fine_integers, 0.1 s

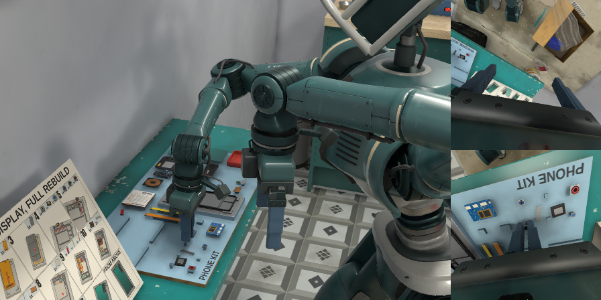R 417 -109 821, 0 0 -100, 35 94 0, 8. L 307 282 1098, 0 0 -100, 0 100 0, 110. Base. Camera 456 1147 1625, -8 -90 -43, -100 7 4
41726,-10922,82085,5512,30899,36,836,30670,28209,109819,2,-31413,2,11000,0,0,0

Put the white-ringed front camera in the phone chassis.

41990,-14033,83709,5529,30910,21,677,30648,28203,109828,7,-31413,0,11000,-14,-4,0
